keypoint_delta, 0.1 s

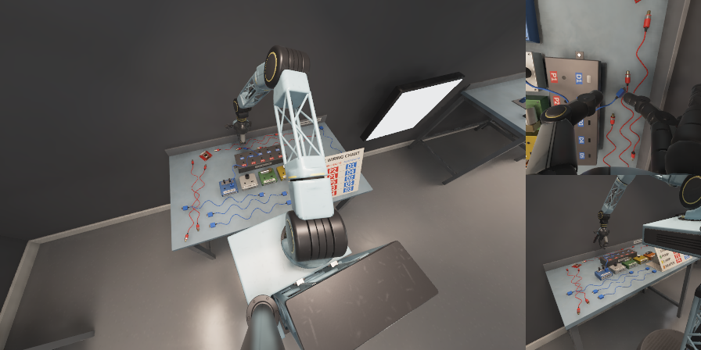R -154 893 841, -15 99 -2, -31 -3 95, 34, tips 0 -30 175, 30 125 157, 0 28 178, -30 124 158. Camera 1894, 0 85 53, 100 0 0

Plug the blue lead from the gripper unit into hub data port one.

R509508503485499499497497511t500500500i500500500m500500499r500501499
